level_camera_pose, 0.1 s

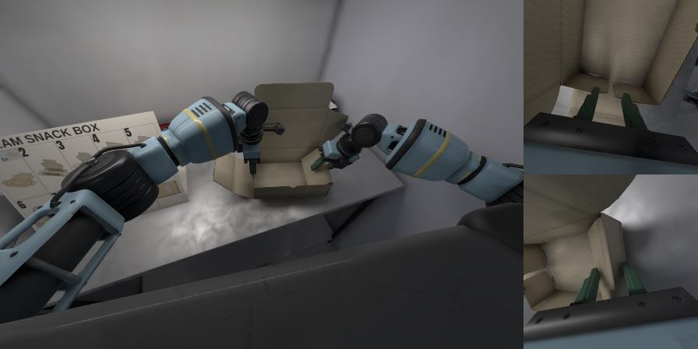R 210 486 399, -34 93 16, 94 32 11, 41. L -30 454 386, 0 100 1, 5 1 -100, 40. Base. Head -11 53. Camera 544, 0 80 60, 100 0 0
R553622350466593516594532511041 L492614346500600501505501400040 B500500500 E500500

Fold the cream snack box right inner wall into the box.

R553626350480593531598517510031 L492615346500600500506500400042
